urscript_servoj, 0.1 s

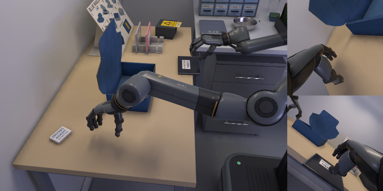R joints -34 33 -14 126 -23 -14 46, 458 -250 67, 58 11 -80, 79 13 59, 37, tips 17 20 124, 26 73 125, 6 73 125, -15 73 121. L joints 45 31 -26 61 38 -55 -8, 761 290 65, 9 18 -98, -92 39 -2, 69, tips 16 -4 123, 27 -89 125, 6 -89 125, -16 -89 121. Torso joints 678. Base. Camera 519 867 699, 15 -76 -63, -99 -17 -3
servoj([-0.5919, 0.5760, -0.2529, 2.1973, -0.4020, -0.2374, 0.8110]) # right
rq_move(157) # right
set_thumb([0.017, 0.020, 0.124]) # right
set_index([0.026, 0.073, 0.125]) # right
set_middle([0.006, 0.073, 0.125]) # right
set_ring([-0.015, 0.073, 0.121]) # right
servoj([0.7782, 0.5469, -0.4602, 1.0637, 0.6584, -0.9555, -0.1357]) # left
rq_move(72) # left
set_thumb([0.016, -0.004, 0.123]) # left
set_index([0.027, -0.089, 0.125]) # left
set_middle([0.006, -0.089, 0.125]) # left
set_ring([-0.016, -0.089, 0.121]) # left
set_torso([0.678])
set_base([0.000, 0.000, 0.0000])

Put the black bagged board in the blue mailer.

servoj([-0.6920, 0.3816, -0.1803, 2.1139, -0.4777, 0.0943, 0.7288]) # right
servoj([0.7791, 0.5460, -0.4611, 1.0617, 0.6572, -0.9545, -0.1354]) # left
set_middle([0.006, -0.090, 0.125]) # left
set_base([0.000, 0.000, 0.0001])
